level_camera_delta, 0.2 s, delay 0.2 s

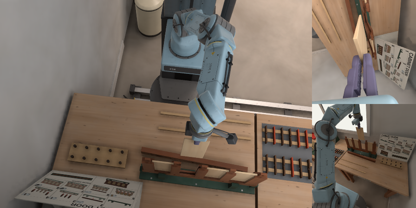R 110 847 257, -2 99 -10, -13 -10 -99, 5. Base. Camera 1287, -2 91 41, 100 2 0

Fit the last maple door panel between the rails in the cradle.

R496511476498501499495 B500500500
